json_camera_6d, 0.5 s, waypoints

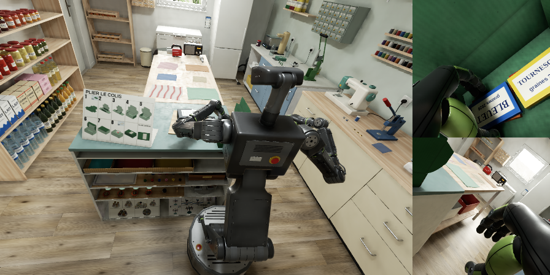R 539 -78 1294, -34 45 82, -44 -85 28, 47, tips 15 16 125, 21 77 125, 4 78 125, -12 78 121, -28 80 109. L 135 -62 1387, -15 72 68, -98 -2 -19, 63, tips 15 -8 125, 24 -86 125, 6 -85 126, -10 -41 66, -22 -40 58. Base. Camera 1701, 12 -77 -63
{"right": {"position": [0.539, -0.078, 1.294], "rotation": [-0.828, 0.269, -0.493, -0.443, -0.852, 0.280], "gripper": 0.047, "thumb": [0.015, 0.016, 0.125], "index": [0.021, 0.077, 0.125], "middle": [0.004, 0.078, 0.125], "ring": [-0.012, 0.078, 0.121], "little": [-0.028, 0.080, 0.109]}, "left": {"position": [0.135, -0.062, 1.387], "rotation": [0.128, 0.697, -0.705, -0.981, -0.015, -0.193], "gripper": 0.063, "thumb": [0.015, -0.008, 0.125], "index": [0.024, -0.086, 0.125], "middle": [0.006, -0.085, 0.126], "ring": [-0.010, -0.041, 0.066], "little": [-0.022, -0.040, 0.058]}, "base": [0.000, 0.000, 0.000]}

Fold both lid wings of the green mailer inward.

{"right": {"position": [0.539, -0.078, 1.293], "rotation": [-0.828, 0.269, -0.492, -0.443, -0.852, 0.280], "gripper": 0.047, "thumb": [0.015, 0.016, 0.124], "index": [0.021, 0.077, 0.125], "middle": [0.004, 0.077, 0.125], "ring": [-0.012, 0.078, 0.121], "little": [-0.028, 0.080, 0.109]}, "left": {"position": [0.136, -0.090, 1.357], "rotation": [0.128, 0.697, -0.705, -0.981, -0.015, -0.193], "gripper": 0.063, "thumb": [0.015, -0.008, 0.125], "index": [0.024, -0.086, 0.125], "middle": [0.006, -0.086, 0.126], "ring": [-0.010, -0.040, 0.066], "little": [-0.022, -0.039, 0.060]}, "base": [0.000, 0.000, 0.000]}
